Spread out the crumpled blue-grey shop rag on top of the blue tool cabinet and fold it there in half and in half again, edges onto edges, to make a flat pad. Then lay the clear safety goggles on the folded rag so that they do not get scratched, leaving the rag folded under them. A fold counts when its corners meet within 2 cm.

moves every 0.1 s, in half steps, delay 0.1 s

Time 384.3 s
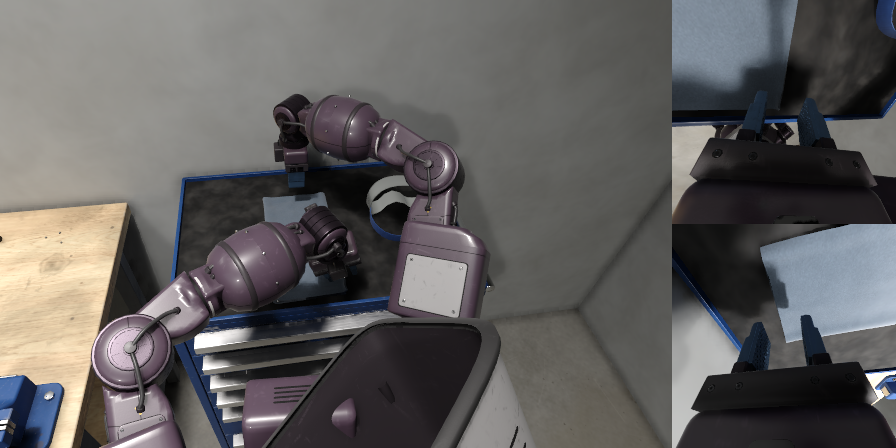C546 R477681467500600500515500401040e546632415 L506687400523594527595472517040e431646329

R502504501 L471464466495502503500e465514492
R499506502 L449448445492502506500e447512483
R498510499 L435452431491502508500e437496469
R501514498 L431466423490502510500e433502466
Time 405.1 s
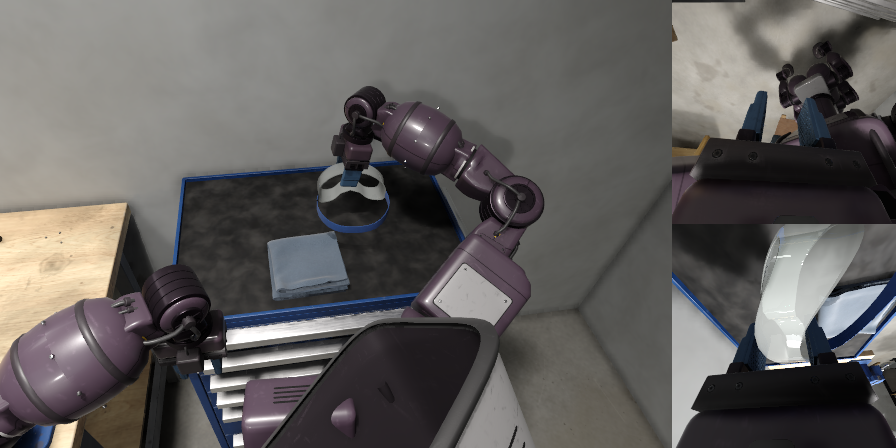C546 R505668451483598498517501402048e583645408 L449668337500600500598500517040e383644284

R432512416498500499500
R432520419e472518531
R439530427e472520531
R448538437e476518527
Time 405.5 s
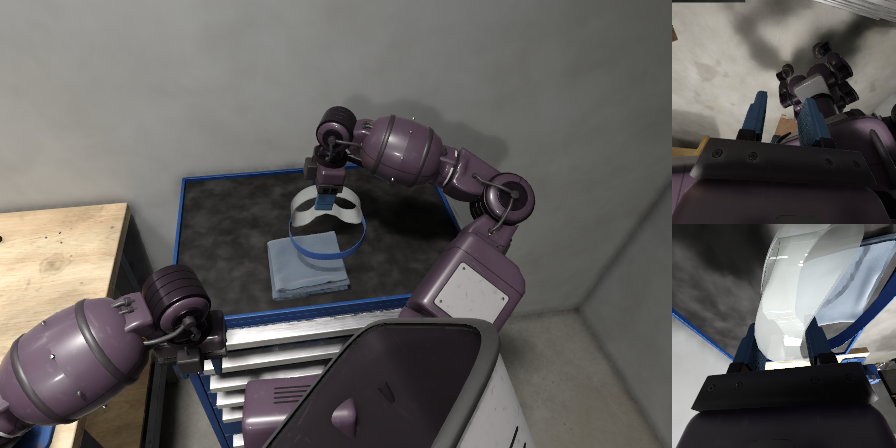C546 R490671433483599498517501402048e578648414 L449668337500600500598500517040e383644284

R466544457
R479544475
R490534490
R497522497
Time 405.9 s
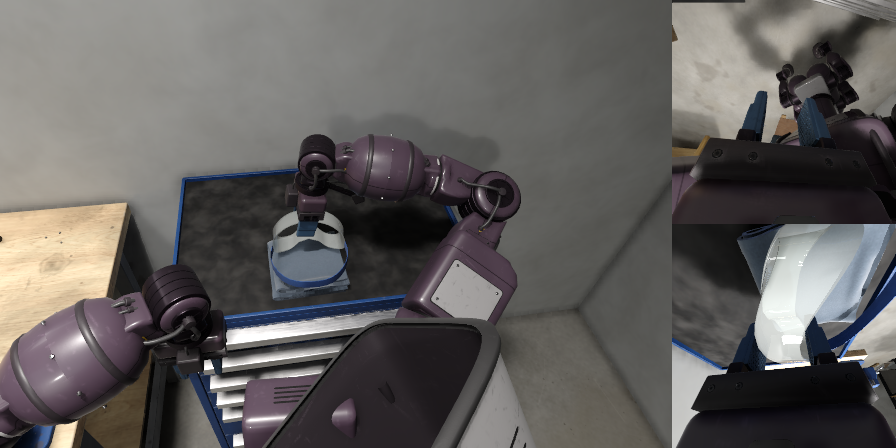C546 R483680425483599497518500402048e576650416 L449668337500600500598500517040e383644284

R500514500
R500512500
hold
R500502500
